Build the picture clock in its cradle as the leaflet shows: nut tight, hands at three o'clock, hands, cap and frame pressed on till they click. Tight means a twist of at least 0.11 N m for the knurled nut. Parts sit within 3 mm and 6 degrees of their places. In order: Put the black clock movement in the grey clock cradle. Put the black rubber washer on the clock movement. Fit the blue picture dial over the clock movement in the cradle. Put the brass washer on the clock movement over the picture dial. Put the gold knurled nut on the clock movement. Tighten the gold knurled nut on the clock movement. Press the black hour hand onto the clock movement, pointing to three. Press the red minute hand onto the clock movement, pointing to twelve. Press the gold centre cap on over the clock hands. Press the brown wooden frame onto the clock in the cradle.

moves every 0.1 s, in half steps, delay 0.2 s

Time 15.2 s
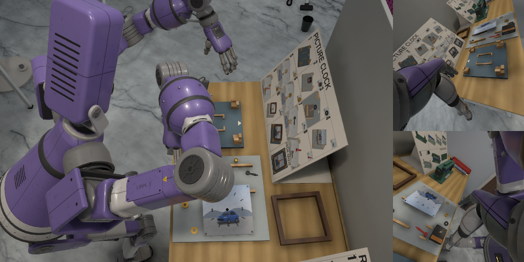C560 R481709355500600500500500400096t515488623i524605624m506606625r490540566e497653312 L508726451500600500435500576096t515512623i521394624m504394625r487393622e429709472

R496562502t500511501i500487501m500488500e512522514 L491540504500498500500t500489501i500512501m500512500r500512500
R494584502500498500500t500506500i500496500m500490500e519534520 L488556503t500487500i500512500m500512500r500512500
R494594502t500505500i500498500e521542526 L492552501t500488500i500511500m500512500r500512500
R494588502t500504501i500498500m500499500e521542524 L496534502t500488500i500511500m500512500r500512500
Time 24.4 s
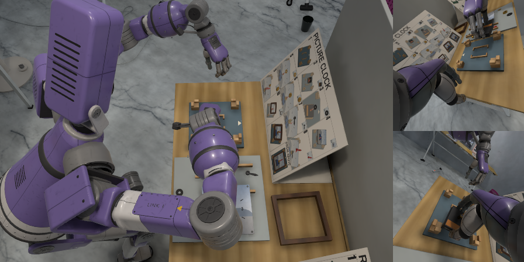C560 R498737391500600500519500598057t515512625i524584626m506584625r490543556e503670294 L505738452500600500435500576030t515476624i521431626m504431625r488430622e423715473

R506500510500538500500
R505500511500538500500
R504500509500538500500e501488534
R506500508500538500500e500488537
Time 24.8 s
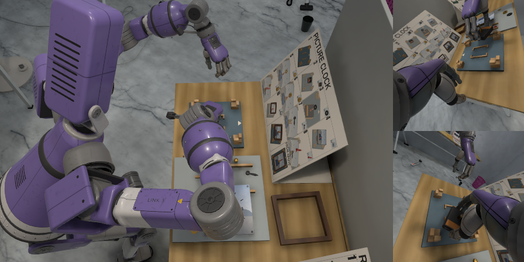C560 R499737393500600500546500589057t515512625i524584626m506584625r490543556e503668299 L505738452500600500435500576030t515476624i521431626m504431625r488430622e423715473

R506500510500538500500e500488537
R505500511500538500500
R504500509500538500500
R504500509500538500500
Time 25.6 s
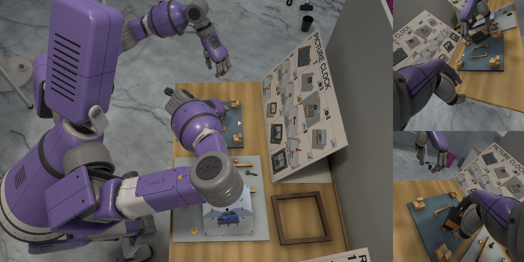C560 R501737397500600501587500549057t515512625i524584626m506584625r490543556e504665315 L505738452500600500435500576030t515476624i521431626m504431625r488430622e423715473

R508502514497526499500
R511506521498520501500
R514512529500520500500
R516520528500522500500e501528545
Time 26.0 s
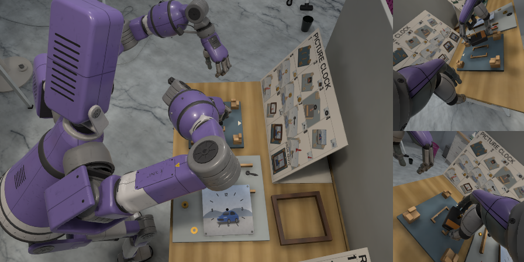C560 R502738400500600500596500529057t516512624i524584626m506584625r490543556e502664324 L505738452500600500435500576030t515476624i521431626m504431625r488430622e423715473

R510530520499526498500e506540541
R503536507499528498500e505540534
R500532500502522499500e502528525
R500524500502516499500e499514518
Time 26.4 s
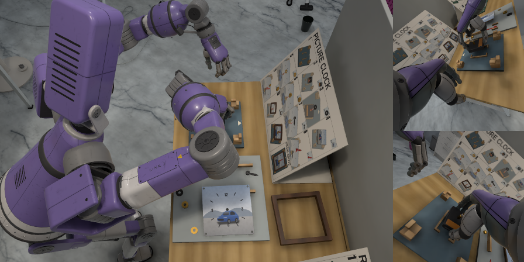C560 R505743404500600500599500511057t516512624i524584626m506584625r490543556e503669333 L505738452500600500435500576030t515476624i521431626m504431625r488430622e423715473

R500510500e499508509
Re501504502
hold
hold
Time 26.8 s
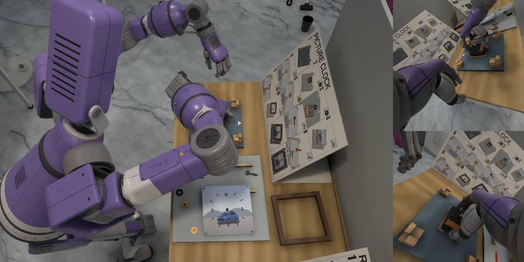C560 R505747404500600501600500501057t516512624i524584626m506584625r490543556e503673337 L505738452500600500435500576030t515476624i521431626m504431625r488430622e423715473

Rt500517498m500490499
hold
hold
R499504498497500499500
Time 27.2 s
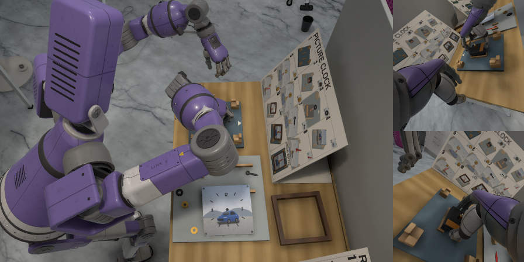C560 R505747404500600501600500501057t516512624i524584626m506584626r490543556e503674336 L505738452500600500435500576030t515476624i521431626m504431625r488430622e423715473

R497506497495498498500
R497506499
hold
R500500500
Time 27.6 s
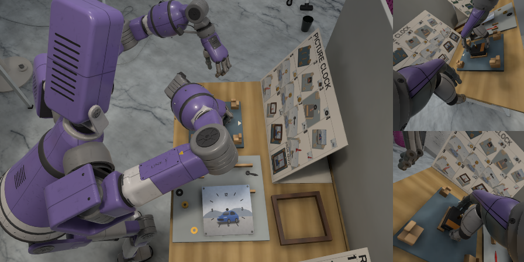C560 R504748404501600498600499502057t515512624i524584626m506584626r490543556e503674337 L505738452500600500435500576030t515476624i521431626m504431625r488430622e423715473

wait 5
R500500500501500497500
R500502500
R498504501
R498506501
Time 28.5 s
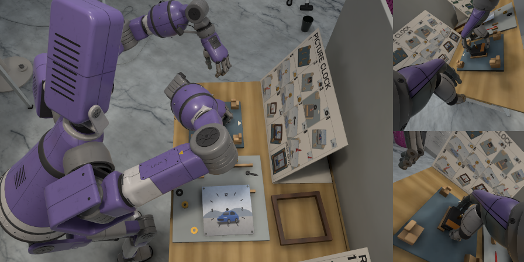C560 R504748404502600499600498502057t515512624i524584626m506584626r490543556e503674338 L505738452500600500435500576030t515476624i521431626m504431625r488430622e423715473

R500506500
R500508500
R500508500
R500506500
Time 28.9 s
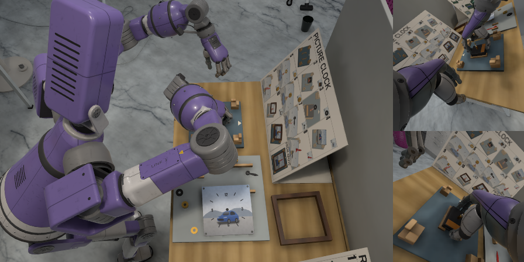C560 R504749404502600499600498502057t515512624i524584626m506584626r490543556e503675338 L505738452500600500435500576030t515476624i521431626m504431625r488430622e423715473

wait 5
Rt500509499i500495500m500495499
R500502500t500499500i500499500m500499500
Ri500501500m500501500
Rt500499500i500502500m500502500
Rt500499500i500503500m500503500
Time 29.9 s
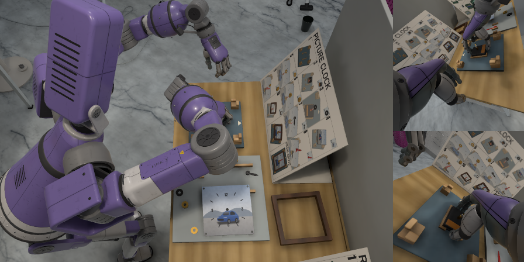C560 R504750404502600499600498502058t515511624i524584626m506584626r490543556e503675338 L505738452500600500435500576030t515476624i521431626m504431625r488430622e423715473

Rt500498500i500503500m500503500
Rt500490500i500508500m500508500r500499504
Rm500506500r500498506
Rt500493500i500504500r500497507
Rr500499505
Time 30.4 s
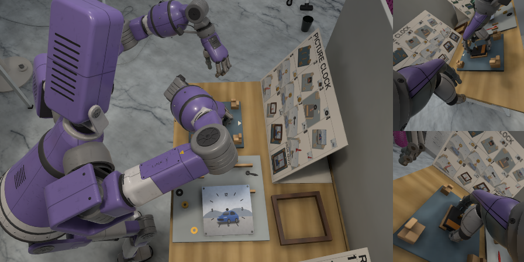C560 R504750404502600499600498502067t515507624i524589626m506589626r490543556e503675338 L505738452500600500435500576030t515476624i521431626m504431625r488430622e423715473

R500496500r500500504
R500490500r500500503
R500478500
R500462500e494472492
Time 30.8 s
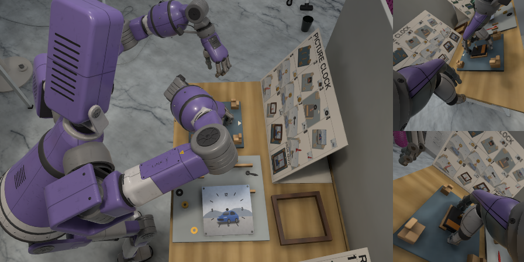C560 R504750404502600499600498502079t515500624i524594626m506593626r490540564e503675338 L505738452500600500435500576030t515476624i521431626m504431625r488430622e423715473

R500448500
R499436498
R499446498
R500474500
